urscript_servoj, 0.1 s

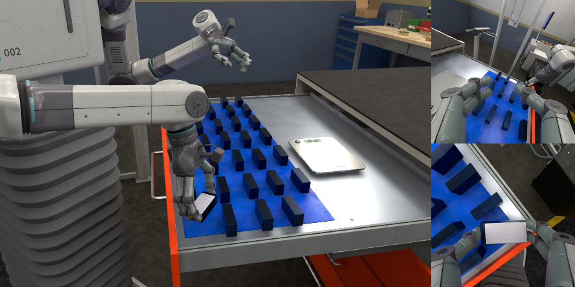R joints 73 15 -90 81 -119 72 -30, 525 67 78, 25 7 -97, 17 -98 -2, 69, tips 0 -42 145, 12 43 147, -12 43 147. L joints -26 16 50 129 -90 74 -127, 388 412 293, 80 -48 -36, -42 -87 25, 38, tips 0 28 145, 12 -27 147, -12 -27 147. Torso joints 414. Camera 879 -396 514, -51 73 -45, 82 57 1
servoj([1.2693, 0.2703, -1.5749, 1.4155, -2.0741, 1.2625, -0.5250]) # right
rq_move(116) # right
set_thumb([0.000, -0.042, 0.145]) # right
set_index([0.012, 0.043, 0.147]) # right
set_middle([-0.012, 0.043, 0.147]) # right
servoj([-0.4473, 0.2802, 0.8789, 2.2440, -1.5740, 1.2972, -2.2200]) # left
rq_move(178) # left
set_thumb([0.000, 0.028, 0.145]) # left
set_index([0.012, -0.027, 0.147]) # left
set_middle([-0.012, -0.027, 0.147]) # left
set_torso([0.414])

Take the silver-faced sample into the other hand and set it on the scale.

servoj([1.2850, 0.3113, -1.4980, 1.4485, -1.9835, 1.2990, -0.4750]) # right
rq_move(146) # right
set_thumb([0.000, -0.011, 0.138]) # right
set_index([0.012, 0.018, 0.143]) # right
set_middle([-0.012, 0.017, 0.143]) # right
servoj([-0.4643, 0.2255, 0.8604, 2.2624, -1.6072, 1.2513, -2.2072]) # left
rq_move(177) # left
